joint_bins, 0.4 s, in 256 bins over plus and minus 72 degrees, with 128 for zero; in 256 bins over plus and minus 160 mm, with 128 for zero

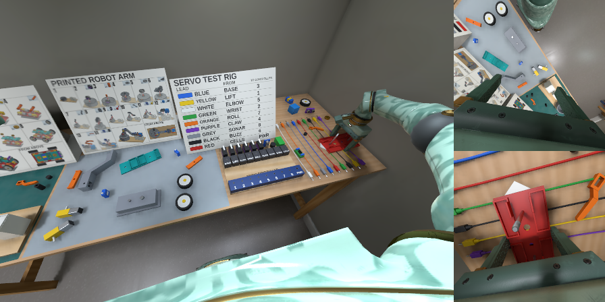R joints 77 58 -97 34 -99 82 -140, 465 -637 13, 0 0 -100, 100 2 0, 83. L joints 136 69 -100 109 -123 143 -153, 383 360 372, 0 0 -100, -65 76 0, 110. Torso joints 355. Base. Camera 133 -18 535, 60 -15 -78, -24 -97 0

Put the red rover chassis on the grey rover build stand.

130 131 127 133 126 129 130 172 128 128 128 128 128 128 128 255 128 128 128 128
